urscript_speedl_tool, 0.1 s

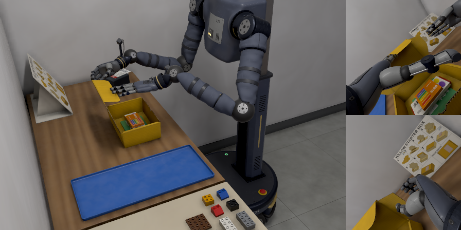R -382 741 1594, -15 11 -98, -97 18 17, 40, tips 15 19 124, 21 74 126, 4 74 126, -12 75 121, -27 77 109. L -203 780 1404, -44 90 -2, 89 45 5, 96, tips 122 -1 32, 27 -144 97, 9 -160 93, -18 -151 90, -38 -124 84. Base. Camera 1733, -3 52 85, 100 5 0

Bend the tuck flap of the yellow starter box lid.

speedl(in_tool([0.000, 0.000, 0.000, 0.00, 0.00, 0.00]), a=5) # right
rq_move(147) # right
set_thumb([0.000, 0.000, 0.000]) # right
set_index([0.000, 0.000, 0.000]) # right
set_middle([0.000, 0.000, 0.000]) # right
set_ring([0.000, 0.000, 0.000]) # right
set_little([0.000, 0.000, 0.000]) # right
speedl(in_tool([0.037, 0.106, -0.046, 0.00, 0.00, 0.00]), a=5) # left
rq_move(0) # left
set_thumb([0.000, 0.000, 0.000]) # left
set_index([-0.009, 0.003, -0.002]) # left
set_middle([-0.036, 0.034, 0.040]) # left
set_ring([0.005, 0.028, 0.034]) # left
set_little([0.000, 0.000, 0.000]) # left
set_base([0.000, 0.000, 0.00])
